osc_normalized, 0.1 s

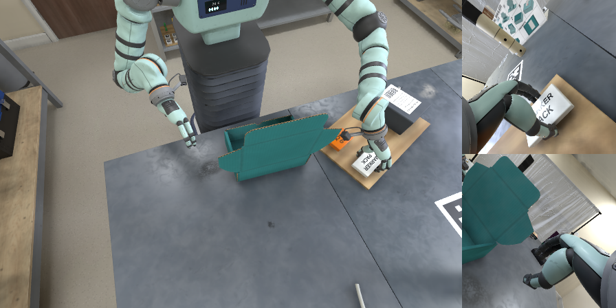R 444 -237 933, 46 8 -88, 87 17 47, 40, tips 12 13 104, 18 66 105, 3 65 105. L 632 289 788, -3 6 -100, -93 -38 0, 56, tips 13 -4 105, 18 -72 105, 3 -72 105. Base. Camera 811 -233 1483, -45 14 -88, 33 94 -2

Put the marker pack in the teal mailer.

[0.000, 0.000, 0.000, 0.000, 0.000, 0.000, -0.01, 0.000, 0.000, 0.000, 0.000, 0.000, 0.000, 0.000, 0.000, 0.000, 0.000, 0.000, 0.000, 0.000, 0.000, 0.000, 0.02, 0.000, -0.047, -0.003, 0.000, 0.022, -0.003, 0.004, 0.015, -0.003, 0.000, 0.000, 0.000]
